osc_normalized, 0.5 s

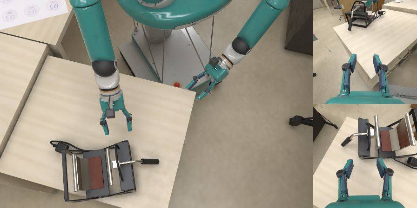R 466 -516 136, 58 -22 -79, -35 -94 0, 64. L 461 -201 74, 17 -89 -41, -98 -13 -13, 46. Camera 759 -539 1079, -30 18 -94, 50 87 0

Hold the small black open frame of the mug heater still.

[0.081, -0.025, -0.112, 0.000, 0.000, 0.000, -0.33, 0.001, 0.000, 0.002, 0.000, 0.000, 0.000, 0.04]
